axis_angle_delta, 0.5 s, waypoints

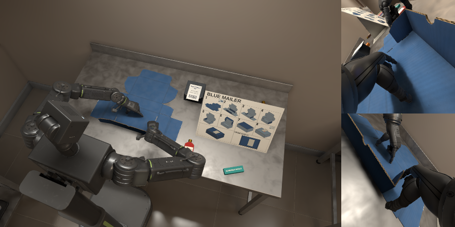R 433 -131 51, 6 3 -100, 90 43 7, 49, tips 13 -2 103, 12 82 104, 5 36 62, -8 33 56, -18 33 50. L 514 18 10, 1 -1 -100, -19 98 -1, 63, tips 11 13 102, 13 -88 104, 5 -36 62, -9 -33 56, -18 -33 50. Base. Camera -162 -494 1444, 46 19 -87, 37 -93 0

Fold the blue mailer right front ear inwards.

right position: -0.1 0.9 0.0; rotation: -0.27 0.36 -0.89 1.1; gripper: 3.9; thumb: -0.1 0.6 -0.7; index: 0.1 -0.8 -0.7; middle: 0.0 0.0 0.0; ring: 0.0 0.0 0.0; little: 0.0 0.0 0.0
left position: -0.3 0.1 -1.4; rotation: 0.30 0.95 0.12 0.5; gripper: 4.8; thumb: 0.6 -0.9 0.2; index: 0.1 1.3 0.3; middle: 0.0 0.0 0.0; ring: 0.0 0.0 0.0; little: -0.1 0.0 0.0
base: 0.0 0.0 0.0
